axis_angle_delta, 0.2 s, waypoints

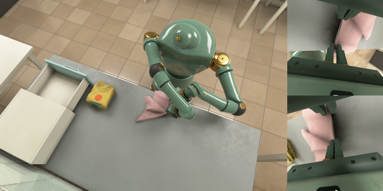R 564 44 27, -14 -48 -87, -3 88 -48, 2. L 481 43 28, 13 -46 -88, 2 -88 47, 9. Base. Camera 923 42 1060, -35 -17 -92, -39 92 -2

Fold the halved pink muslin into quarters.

right position: 0.0 0.8 -0.4; rotation: -0.99 0.01 0.12 1.0; gripper: 0.0
left position: 0.0 0.7 -0.4; rotation: -1.00 0.03 -0.02 1.2; gripper: 0.5
base: 0.0 0.0 0.0
